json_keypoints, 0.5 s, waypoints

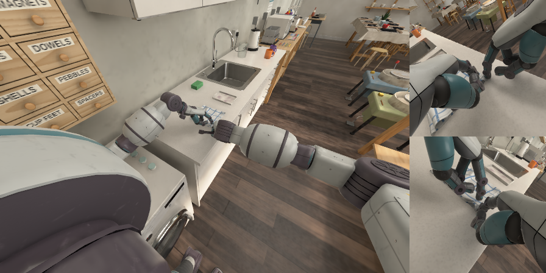R 593 279 914, 4 14 -99, 92 38 9, 0, tips 45 96 117, 40 136 150, 8 50 80. L 602 397 940, 3 -13 -99, -92 37 -8, 0, tips 44 -96 117, 40 -136 149, 7 -50 80. Head 33 49. Camera 110 42 1534, 55 36 -75, 54 -84 0
{"right": {"points": [587.5, 263.1, 1032.4, 583.3, 275.6, 912.7, 601.7, 283.1, 914.5], "thumb": [44.5, 96.1, 117.5], "index": [40.1, 136.1, 149.5], "middle": [7.8, 49.6, 80.1]}, "left": {"points": [597.9, 412.5, 1058.8, 592.3, 400.8, 939.1, 610.8, 393.4, 940.6], "thumb": [44.4, -96.1, 117.0], "index": [40.4, -136.1, 149.5], "middle": [7.2, -49.5, 80.2]}, "head": [0.576, 0.849]}

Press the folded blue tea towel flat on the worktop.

{"right": {"points": [587.7, 263.3, 1032.0, 583.3, 275.7, 912.3, 601.7, 283.3, 914.1], "thumb": [44.5, 96.4, 117.3], "index": [39.7, 136.5, 149.2], "middle": [7.7, 49.3, 80.2]}, "left": {"points": [597.7, 415.2, 1041.8, 592.1, 403.3, 922.1, 610.6, 395.8, 923.7], "thumb": [44.7, -96.0, 117.2], "index": [40.1, -135.7, 149.4], "middle": [7.2, -49.2, 80.3]}}
